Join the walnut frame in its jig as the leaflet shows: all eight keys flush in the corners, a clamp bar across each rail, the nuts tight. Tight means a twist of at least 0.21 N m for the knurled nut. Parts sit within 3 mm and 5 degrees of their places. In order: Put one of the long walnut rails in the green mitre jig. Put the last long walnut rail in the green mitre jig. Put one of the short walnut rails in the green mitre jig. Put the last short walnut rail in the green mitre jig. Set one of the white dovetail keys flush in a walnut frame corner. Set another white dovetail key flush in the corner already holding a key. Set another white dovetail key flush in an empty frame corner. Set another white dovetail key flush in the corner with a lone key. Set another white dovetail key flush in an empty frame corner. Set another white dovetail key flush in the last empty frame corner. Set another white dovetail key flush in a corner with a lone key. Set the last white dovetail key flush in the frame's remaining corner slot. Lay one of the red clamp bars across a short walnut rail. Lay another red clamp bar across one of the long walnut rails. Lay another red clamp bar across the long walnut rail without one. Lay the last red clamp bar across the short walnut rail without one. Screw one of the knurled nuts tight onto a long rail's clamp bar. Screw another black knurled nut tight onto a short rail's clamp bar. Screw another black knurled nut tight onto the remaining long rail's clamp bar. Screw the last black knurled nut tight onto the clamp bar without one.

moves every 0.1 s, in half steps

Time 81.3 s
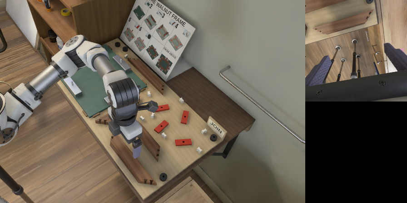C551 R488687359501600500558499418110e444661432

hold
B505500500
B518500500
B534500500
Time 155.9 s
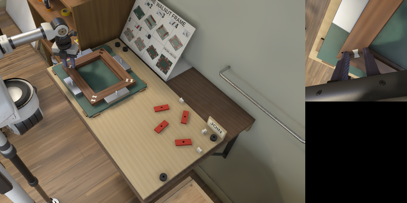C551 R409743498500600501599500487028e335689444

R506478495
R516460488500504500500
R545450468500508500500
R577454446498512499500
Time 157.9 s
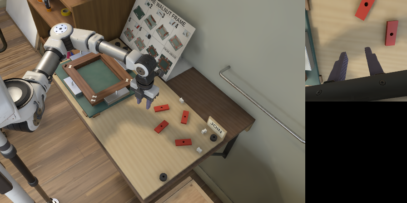C551 R504732428500600501582501442036e420677470

R607500424501516498500
R607500424499516498500
R609500425499516498500
R608502426501516498500
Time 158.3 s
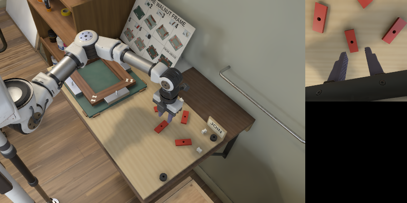C551 R527732411500600500574500433036e446677460

R608502426501516498500
R608504426501516498500
R606512426501516498500
R603522429501514498500
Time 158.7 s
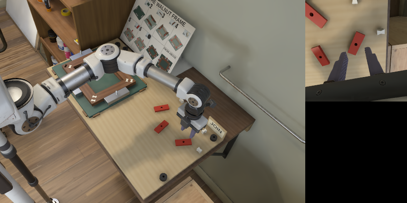C551 R549733395500600500566500425036e467678443

R585536440501512498500
R563544457501510498500
R536542480
R516528495
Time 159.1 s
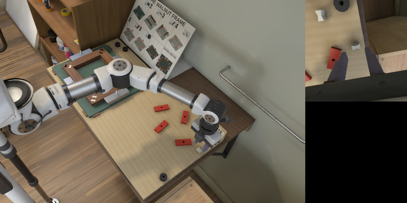C551 R560741387500600500562500422036e479682428

R503516503
R501506502
hold
hold
R500506500500502500500
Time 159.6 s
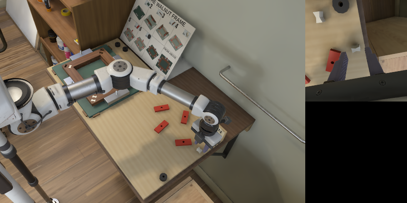C551 R561742387501600500562500422036e479683428

R500514500
R500524500498502499500
R500528500
R498524501
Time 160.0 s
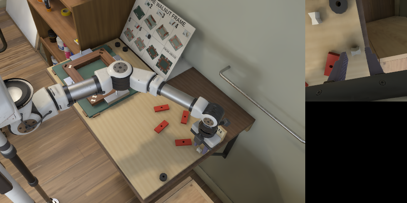C551 R561747387501600499561499421036e479686428

R498514499
R500506500
hold
hold
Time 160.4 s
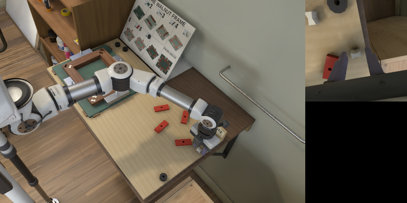C551 R560749387501600499561499421036e479687428

R500500500500500500473
hold
hold
hold
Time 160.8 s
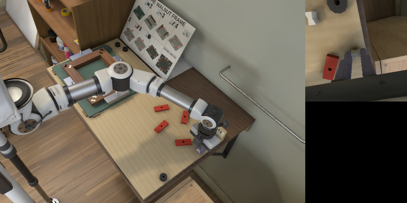C551 R560749387501600499561499421018e479687428

hold
hold
R500496500
R500476500
R500456500
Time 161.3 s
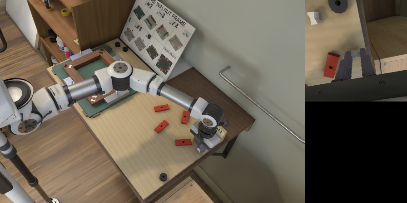C551 R560746387501600499561499421018e479686428

R500454500
R500468500
R502484501
R500494500
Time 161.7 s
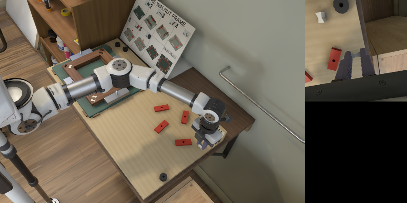C551 R561740387501600499561499421018e479682428

hold
hold
R493480508
R483460520500496500500
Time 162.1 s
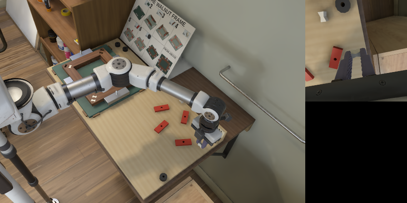C551 R560737388501600499561499421018e478681429

R458450550500492500500
R435454576500488500500
R418468596499484502500e422490591
R413482601499482502500
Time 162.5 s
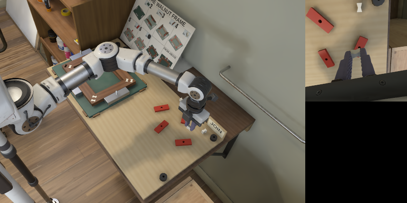C551 R546729404502600500568499427018e467677443

R410494602499482502500
R410498602501484502500
R410500604499484502500
R410500604499482502500
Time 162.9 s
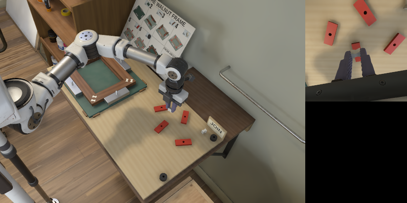C551 R528728426501600500577499436018e446676460

R410500604499482502500
R412500603499484502500
R413500601500484500500
R411502600502482501500
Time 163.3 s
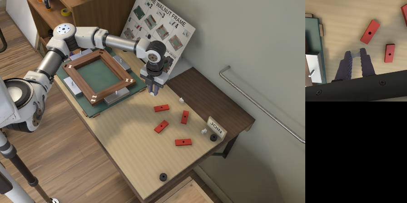C551 R509728448502600500584499446018e423676469

R410500602501482502500
R412500603499484502500
R412500603500484500500
R412502603500482500500
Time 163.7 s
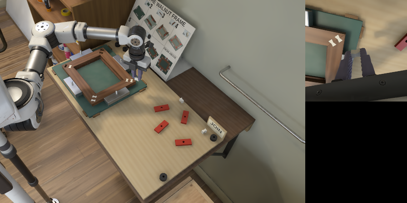C551 R491728470501600500590499457018e402677472

R413500601500482500500
R413500601501484502500
R412500603501484502500e431508492
R412500603502482501500
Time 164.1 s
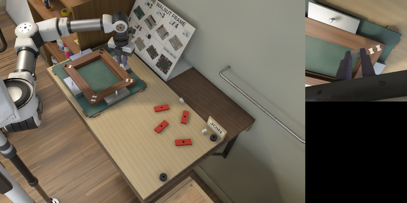C551 R473728491500600500595500468018e386678471

R413502601500482500500
R413504601500484500500
R413508601500484500500
R413516599502484501500
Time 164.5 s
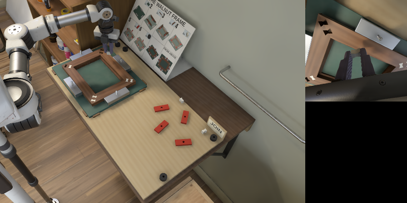C551 R455730513501600500598499480018e376679469

R426530584502486501500
R445540565502488501500
R469538539
R487528515
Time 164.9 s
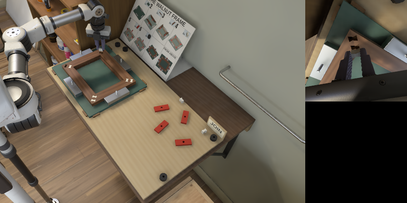C551 R445737525500600501599500487018e373682468

R497514503
hold
hold
hold
R502508501
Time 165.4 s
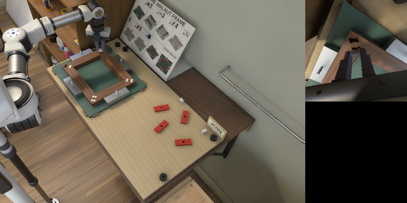C551 R444738525500600501599500487018e373683468

R502514501500498500500
R500518500
R500516500
R500516500
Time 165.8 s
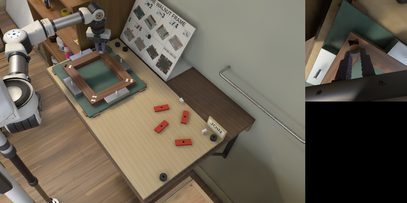C551 R444742525500600501599500487018e373685468

R500514500
R500508500
hold
R500500500
hold
R500500500500500500516
hold
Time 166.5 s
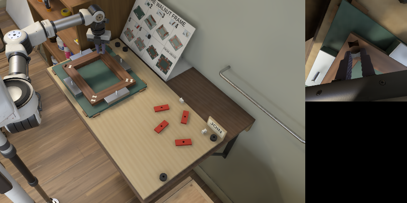C551 R444743525500600501599500487018e373686468

hold
hold
R502496499
R508478494500502500500
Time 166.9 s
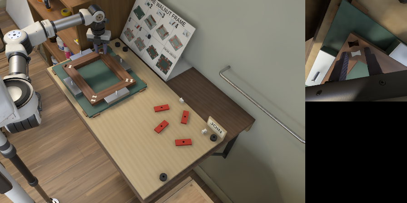C551 R444743525500600501599500487034e373686468

R521460486500506500500
R553450464500514500500
R585454442500522500500
R605468430500528500500
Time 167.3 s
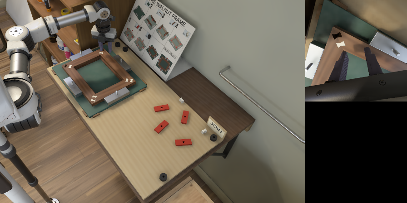C551 R455734518500600501598500478034e377681469

R611484423500530500500
R614494422498530499500e571502513
R614498422498530499500e580504512
R614500422500530500500e583506509
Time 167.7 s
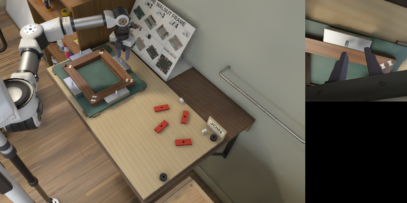C551 R478732501501600500591500458034e392680472

R614498422500530500500e589500504
R614500422500530500500
R614502422500530500500
R614500422500530500500
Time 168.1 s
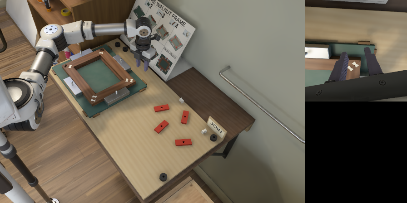C551 R502732484500600501579500439034e412680471

R611500423501530498500
R612502421501530498500
R614504422500528500500
R614510422500528500500
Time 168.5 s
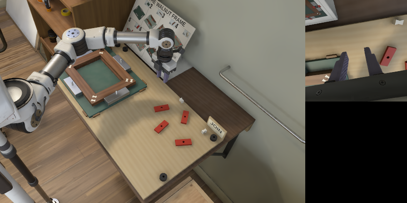C551 R525732468500600500564500423034e435680466

R608518426501528498500
R590534438501524498500
R569546452501520498500
R542544473
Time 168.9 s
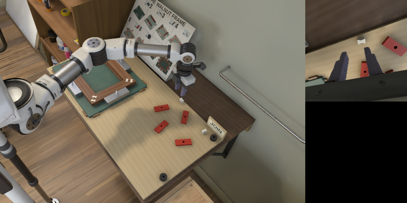C551 R544738454500600500550500413034e453683456

R518530489501504498500
R502516499
hold
hold
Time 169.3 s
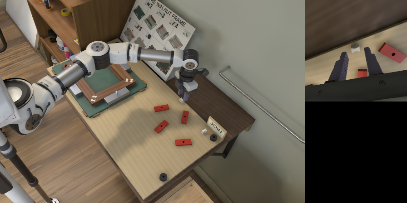C551 R547742452501600501548500412034e455685454

hold
R499506502
R499514502
R499524502
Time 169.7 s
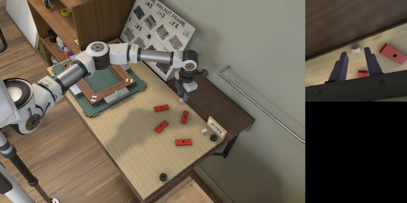C551 R547744453501600501548500412034e455686454

R500526500
R500522500
R500514500
R500508500
